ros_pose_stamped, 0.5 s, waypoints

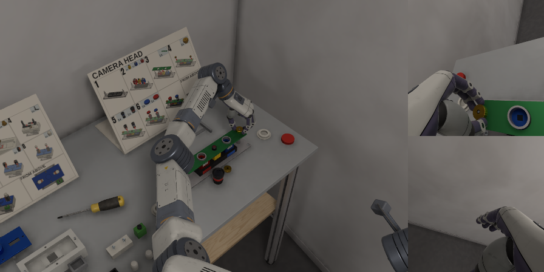R 519 42 274, 0 0 -100, 100 0 0, 96, tips 15 -12 123, 21 106 124, 4 106 125, -13 107 122, -28 104 102. L 410 739 78, 0 1 -100, -85 53 1, 18, tips 14 -29 124, 24 -62 126, 6 -62 125, -10 -43 56, -22 -42 51. Base. Camera -17 -206 1097, 21 67 -72, 95 -30 0
right_pose: {position: {x: 0.5190, y: 0.0421, z: 0.2744}, orientation: {x: -0.707, y: -0.707, z: 0.000, w: 0.000}}
right_gripper: {position: 0.0960}
right_thumb: {thumb_x: 0.0150, thumb_y: -0.0119, thumb_z: 0.1231}
right_index: {index_x: 0.0211, index_y: 0.1056, index_z: 0.1242}
right_middle: {middle_x: 0.0040, middle_y: 0.1062, middle_z: 0.1253}
right_ring: {ring_x: -0.0125, ring_y: 0.1067, ring_z: 0.1216}
right_little: {little_x: -0.0281, little_y: 0.1044, little_z: 0.1022}
left_pose: {position: {x: 0.4097, y: 0.7389, z: 0.0784}, orientation: {x: -0.483, y: 0.876, z: 0.004, w: 0.000}}
left_gripper: {position: 0.0179}
left_thumb: {thumb_x: 0.0144, thumb_y: -0.0294, thumb_z: 0.1243}
left_index: {index_x: 0.0239, index_y: -0.0624, index_z: 0.1256}
left_middle: {middle_x: 0.0059, middle_y: -0.0621, middle_z: 0.1245}
left_ring: {ring_x: -0.0102, ring_y: -0.0427, ring_z: 0.0555}
left_little: {little_x: -0.0219, little_y: -0.0418, little_z: 0.0508}
base: {forward: 0.0000, left: 0.0000, turn_left: 0.000}

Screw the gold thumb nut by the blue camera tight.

right_pose: {position: {x: 0.5192, y: 0.0421, z: 0.2743}, orientation: {x: -0.707, y: -0.707, z: 0.000, w: 0.000}}
left_pose: {position: {x: 0.4100, y: 0.7399, z: 0.0788}, orientation: {x: -0.665, y: 0.747, z: 0.003, w: -0.001}}
left_gripper: {position: 0.0311}
left_thumb: {thumb_x: 0.0146, thumb_y: -0.0230, thumb_z: 0.1248}
left_index: {index_x: 0.0238, index_y: -0.0707, index_z: 0.1254}
left_middle: {middle_x: 0.0060, middle_y: -0.0687, middle_z: 0.1248}
left_ring: {ring_x: -0.0103, ring_y: -0.0422, ring_z: 0.0570}
left_little: {little_x: -0.0215, little_y: -0.0418, little_z: 0.0509}
base: {forward: -0.0001, left: -0.0001, turn_left: 0.000}
